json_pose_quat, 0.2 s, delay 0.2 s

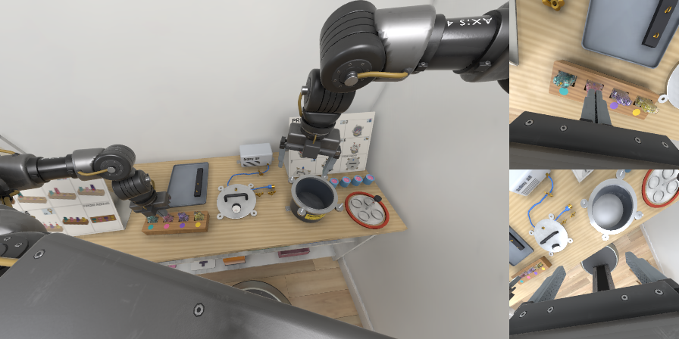R 456 -34 1134, 0 0 -100, 0 -100 0, 110. L 322 435 874, 5 2 -100, 39 -92 1, 1. Base. Camera 125 19 1488, 62 16 -77, 25 -97 0
{"right": {"position": [0.456, -0.034, 1.134], "rotation": [0.000, 1.000, 0.000, 0.000], "gripper": 0.110}, "left": {"position": [0.322, 0.435, 0.874], "rotation": [0.003, -0.979, -0.201, -0.026], "gripper": 0.001}, "base": [0.000, 0.000, 0.000]}

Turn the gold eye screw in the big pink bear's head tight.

{"right": {"rotation": [0.000, 1.000, 0.000, 0.001]}, "left": {"rotation": [0.015, -0.968, 0.249, -0.024], "gripper": 0.000}}
